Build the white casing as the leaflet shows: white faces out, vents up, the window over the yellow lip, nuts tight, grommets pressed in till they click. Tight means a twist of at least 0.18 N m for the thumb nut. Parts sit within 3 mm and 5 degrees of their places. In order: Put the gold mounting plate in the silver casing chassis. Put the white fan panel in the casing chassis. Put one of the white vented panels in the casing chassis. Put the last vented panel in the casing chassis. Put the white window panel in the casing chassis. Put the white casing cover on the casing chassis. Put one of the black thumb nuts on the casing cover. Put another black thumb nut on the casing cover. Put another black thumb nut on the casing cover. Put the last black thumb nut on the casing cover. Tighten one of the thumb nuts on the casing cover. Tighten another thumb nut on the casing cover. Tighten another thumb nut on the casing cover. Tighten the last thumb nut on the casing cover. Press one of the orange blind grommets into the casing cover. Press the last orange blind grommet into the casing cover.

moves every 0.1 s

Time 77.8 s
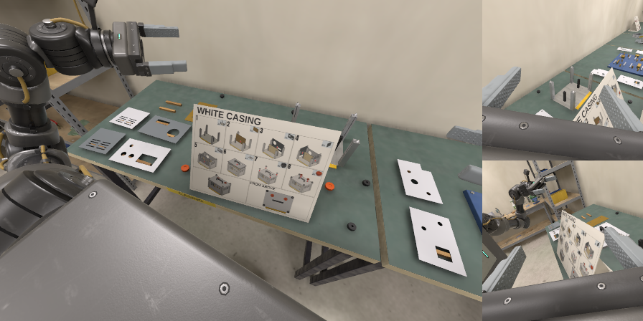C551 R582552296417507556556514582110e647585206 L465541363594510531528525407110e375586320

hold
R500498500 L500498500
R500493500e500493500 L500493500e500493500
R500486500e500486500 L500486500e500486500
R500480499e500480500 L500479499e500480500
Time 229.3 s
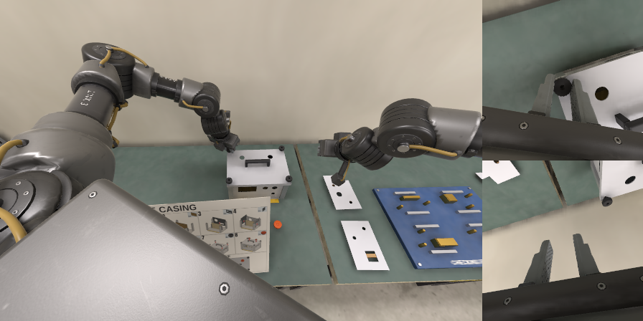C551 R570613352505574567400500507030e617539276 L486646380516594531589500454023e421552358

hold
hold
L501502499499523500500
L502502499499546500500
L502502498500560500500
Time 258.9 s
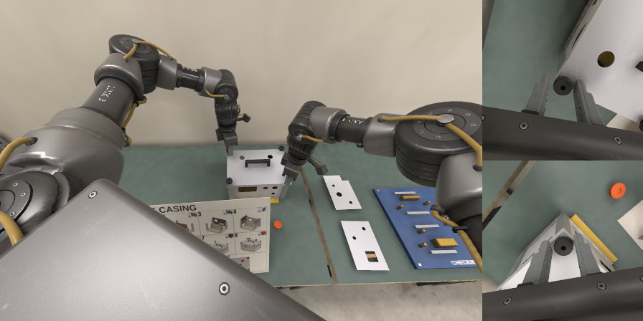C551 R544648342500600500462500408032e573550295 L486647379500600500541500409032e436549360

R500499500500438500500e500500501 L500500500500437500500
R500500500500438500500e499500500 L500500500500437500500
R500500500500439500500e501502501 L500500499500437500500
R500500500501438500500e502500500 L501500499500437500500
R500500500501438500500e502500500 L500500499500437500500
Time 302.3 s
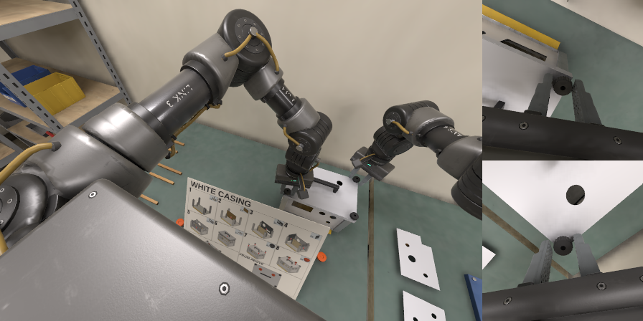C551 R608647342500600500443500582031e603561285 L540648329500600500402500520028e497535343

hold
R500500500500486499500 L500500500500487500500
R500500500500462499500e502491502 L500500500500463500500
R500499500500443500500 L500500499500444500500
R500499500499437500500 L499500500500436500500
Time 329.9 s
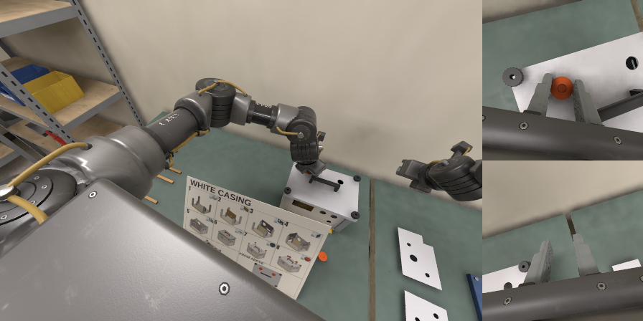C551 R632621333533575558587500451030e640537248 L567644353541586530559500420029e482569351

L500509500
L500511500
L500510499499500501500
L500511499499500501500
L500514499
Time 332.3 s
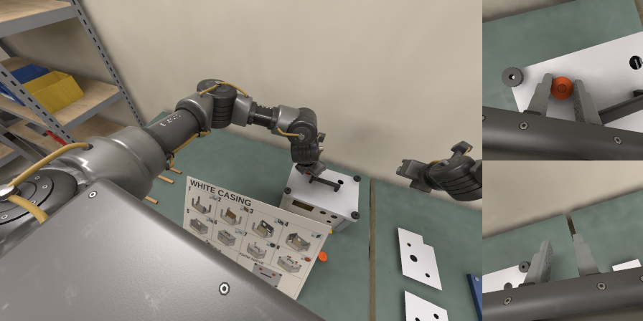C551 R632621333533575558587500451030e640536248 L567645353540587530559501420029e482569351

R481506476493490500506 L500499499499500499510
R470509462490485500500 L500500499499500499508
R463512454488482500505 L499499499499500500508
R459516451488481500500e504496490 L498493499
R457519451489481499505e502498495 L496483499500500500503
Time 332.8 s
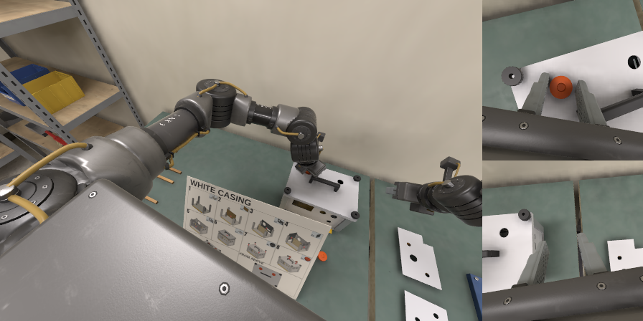C551 R617626315519583552597493475041e643535242 L566644353540587530560500420037e482569351

R455523453491480499500e504512496 L491473501500499499500
R454526456493478499503e507528494 L484467507501498499496
R452531460494473500500e508536492 L472471522502495498500
R453535466496470501503e507538492 L461481536502492498497
R452540471497469502500e506544490 L452488546503490498500
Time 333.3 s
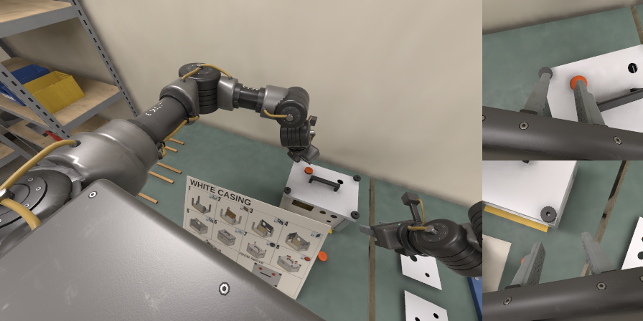C551 R594639294500589546598491518052e645547240 L556630361540585534565500424034e471560357

R452543474498471503500 L451489548503489497497
R456544480500475505500 L451487548505488496500
R461547482501480507500 L451490547506486496500
R469540487502486507500 L452487547507485495500
R477531492502490506500 L455488545506486495500
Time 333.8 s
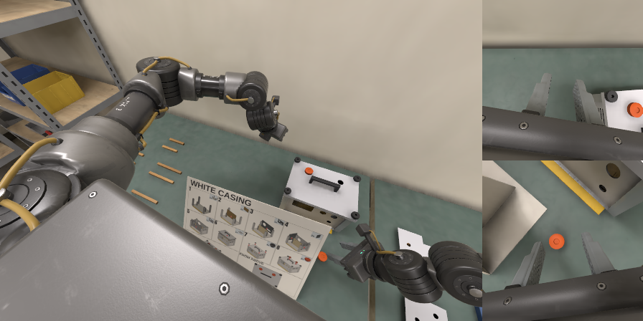C551 R574662283476588540584498555052e645573233 L531625384536579550580501440031e446559360

R487518497502495504500 L461491538505488496500
L470493529503491497500
L483496516502495499500
R501500500 L494498506501498500500
L501499500
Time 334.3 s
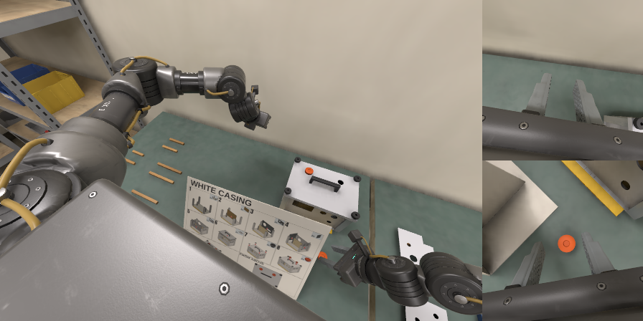C551 R571666282471587541581500558052e645578231 L519622396533575558587500451031e435559359

hold
hold
R498510502500500500495e497505505
R498520504500500500492 Le501498500
R498525504
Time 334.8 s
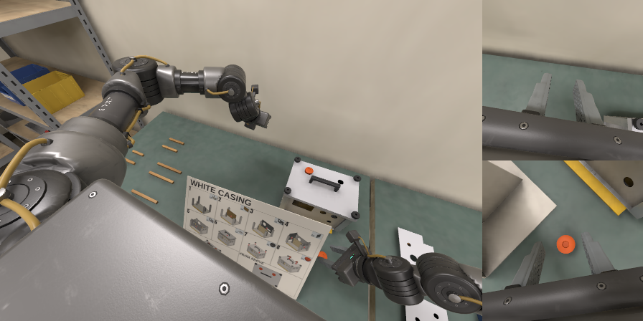C551 R570670283471586541581500558051e644580232 L519622396532575558587500451031e435559360

R499521503
R500517501
R500513500
R499507500
R499503500
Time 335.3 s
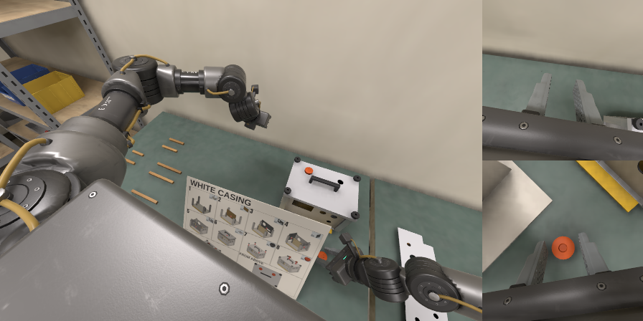C551 R570678284471586541581500558044e641586232 L519622396532575558587500451031e435558360

R500500500
R500500500500500500460
R500500500500500500460
R500500500500500500460
R500499500500500500462
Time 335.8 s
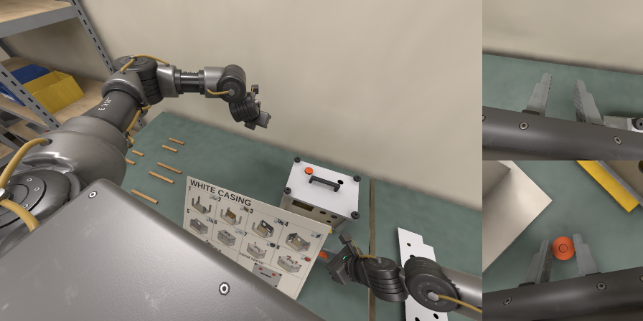C551 R570678284471586541581500558029e641586232 L519622396532575558587500451031e435558360

hold
hold
R500500499
hold
hold
R500500500
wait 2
R500486500
R501470501500501500500
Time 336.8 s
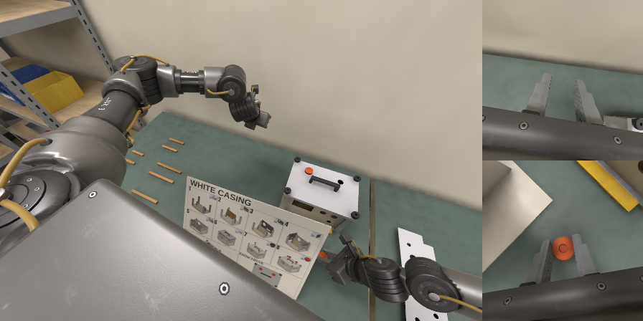C551 R570676284471586541581500558028e642585232 L519622396532575558587500451031e435558360

R505456505499504500500
R509450510498509500500e508461512
R515443517498514501500e507451515
R520441522498518501500e504444518
R523441528499521502500e501442517
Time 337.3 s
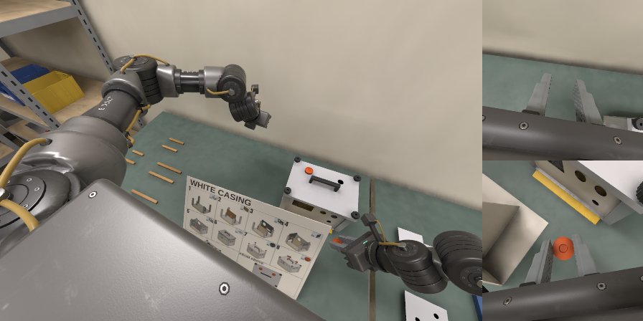C551 R575651290477587544590502543028e646564237 L519622396532575558587500451031e435558360

R525443533501522502500e497445514
R527447540503523503500e496452511
R527453547504523502500e491458516
R524467555503525500500e481465532
R521480563501528497500e467472552
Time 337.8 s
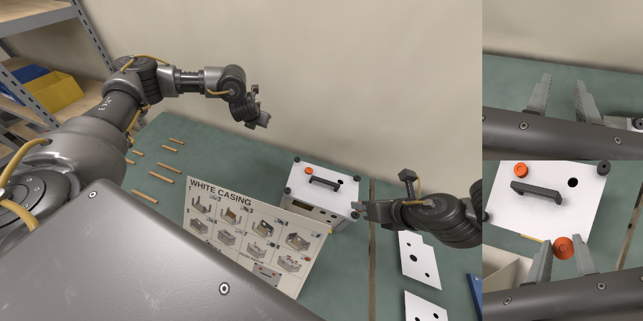C551 R588626312493584554600505504028e642541246 L519622396532574558587501451031e435558360

R515498566498529495500e454485566
R510510566497528494500e447498568
R505522554497523497500e454511554
R502530539498517500500
R502533520499509501500
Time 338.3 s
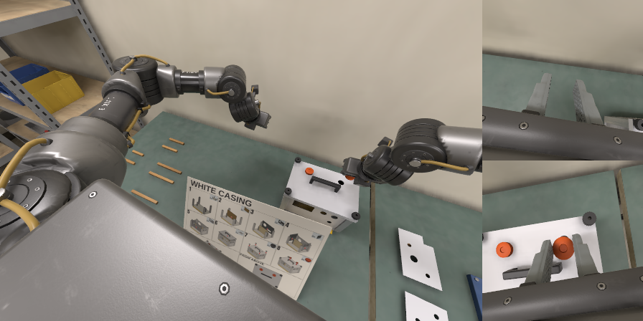C551 R594632339519586547593499463028e621541272 L519623396532575558587500451031e436558359

R501531506
R501521500500501500500
hold
R499501500500500500500
hold
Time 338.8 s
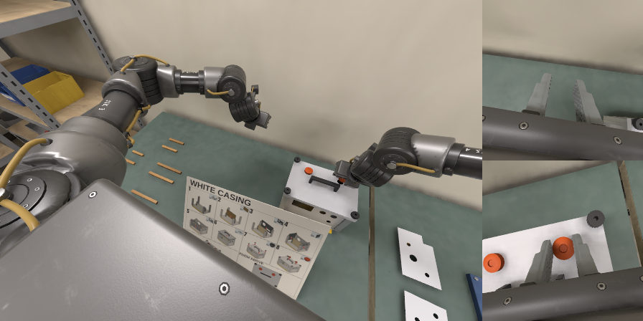C551 R593640342520587546591500460028e618548275 L519622396532575558587501451031e435558360

hold
R501502499
R501504499
R500506499
R499506500
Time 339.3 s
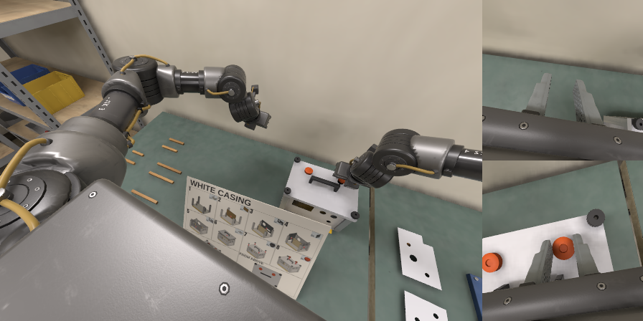C551 R593641342520587546592500460029e619549275 L519622396532575558587500451031e435558360

R499506500
R500506500
R501506500
R500506500
R500505499
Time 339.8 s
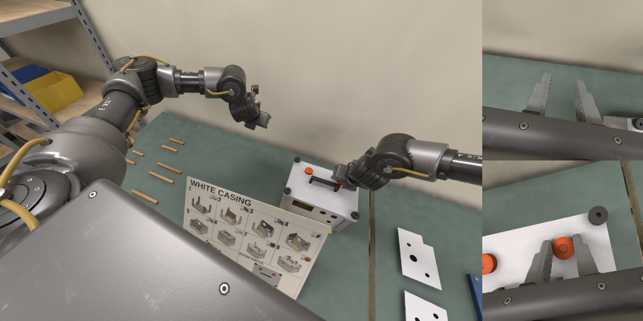C551 R593645342520587546592500460029e619551275 L519622396532575558587500451031e435558360

R500506499
R500508499
R500510499
R500513499
R500515499
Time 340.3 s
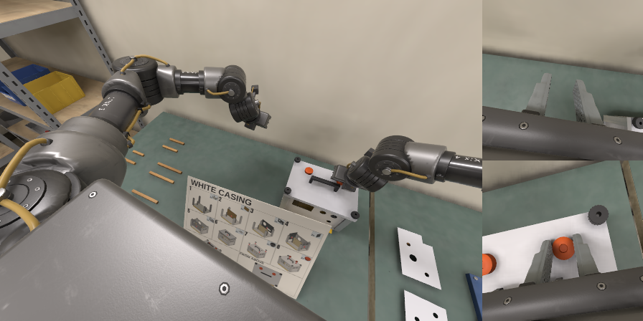C551 R594646342521586547591500460029e619552276 L519622397532574558587500451031e435559360

R500515499
R501501501499500500500
R501501500498500501500
hold
hold
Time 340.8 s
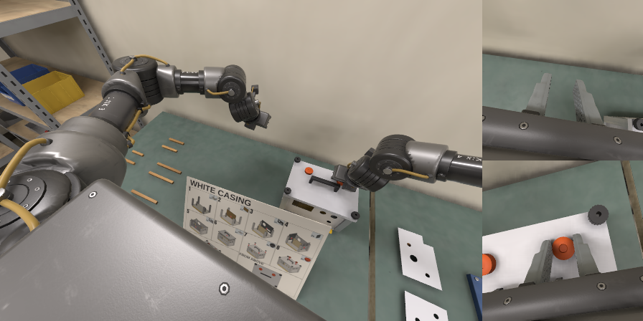C551 R593645341520586546591500460029e619552275 L519622396532575558587500451031e435558359

R500501501
hold
R500501500
R500499500499499500500
R500498500
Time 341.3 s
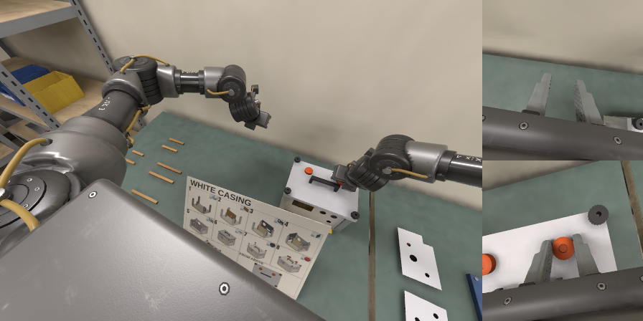C551 R593645342520586546592500460029e619552275 L519622396532575558587500451031e435558360

hold
R500498500500500500500
hold
hold
R500500500
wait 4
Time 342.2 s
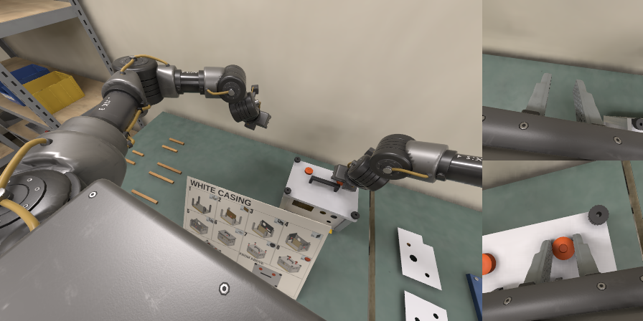C551 R593645342520587546592500460029e619552275 L519622396532575558587500451031e435558360

R500499500
R500499499500500500510
hold
R500500499
hold
R499499499
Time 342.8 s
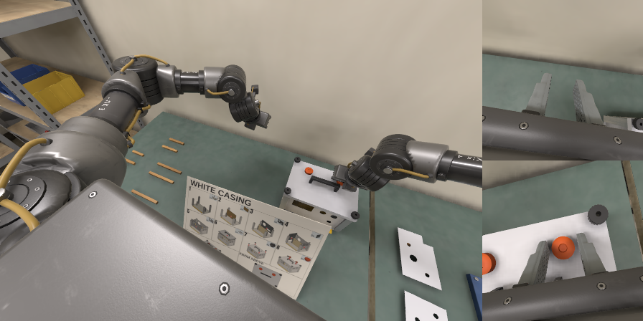C551 R593645341520587546592500460039e619552275 L519622396532575558587500451031e435558360

R499489498
R500478496
R507469493501501499500
R519465490503502498494
R540469489506503497500
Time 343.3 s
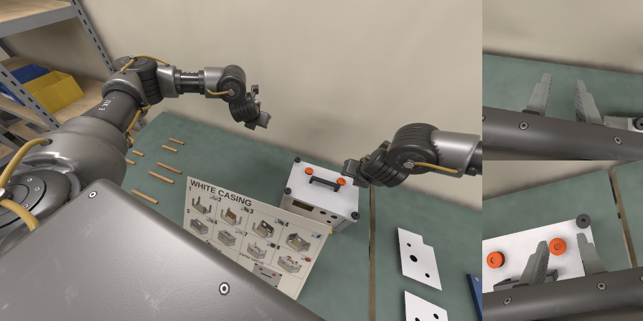C551 R598632338522585548591499459039e623544271 L519622396532575558587500451031e435558360

R558477489507503497491e535487461
R567482488508504497500e537491454
R566482489509504497500e534495454
R555484490508504497500
R542487493507504496500
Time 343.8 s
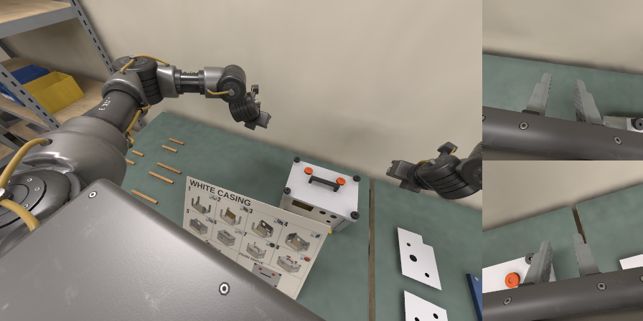C551 R628624333530576557588501453030e638540251 L518622396532575558587501451031e434558360

R522492497
R508497499
hold
hold
hold
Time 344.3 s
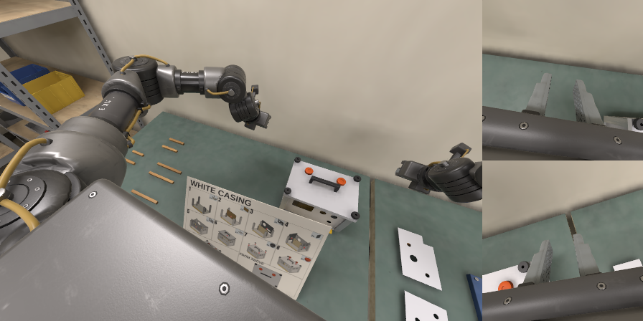C551 R632622333532575558587500451030e641540246 L519622396532575558587500451031e435558359

hold
hold
hold
hold
hold
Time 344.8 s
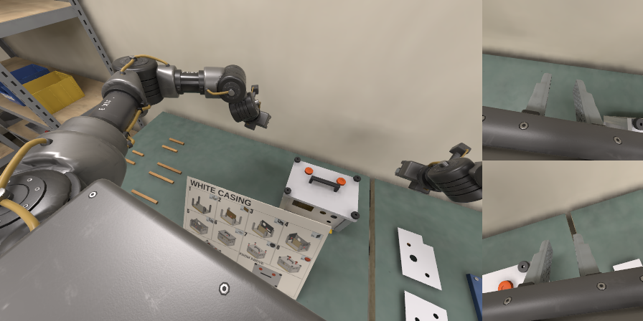C551 R632622333532575558587500451030e641540246 L519622396532575558587500451031e435558360

hold
hold
hold
hold
hold
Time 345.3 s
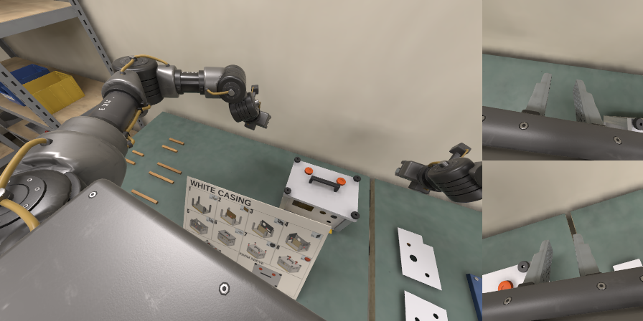C551 R632622333532575558587500451030e641540246 L519622396532575558587500451031e435558360

done
